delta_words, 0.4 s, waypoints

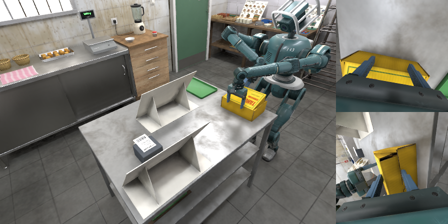R 481 698 1168, -58 63 -51, 47 77 43, 51. L 386 726 1023, 0 100 0, -64 0 77, 90. Base. Camera 1634, -4 60 80, 100 6 0

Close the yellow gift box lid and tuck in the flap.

R right 2 down 39 away 2 ccw 1 tipright 1 close 1 L up 1 near 1 B500500500
